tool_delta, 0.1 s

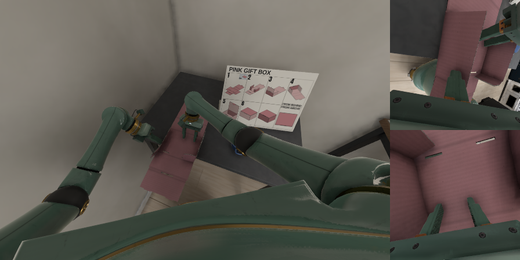R -29 594 359, -12 94 -32, -94 0 34, 50. L -174 546 311, 58 81 -3, 77 -57 -28, 0. Base. Camera 1461, 0 82 57, 100 0 0

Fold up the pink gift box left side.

R498497508500500501501 L503492491503500500500 B500500500
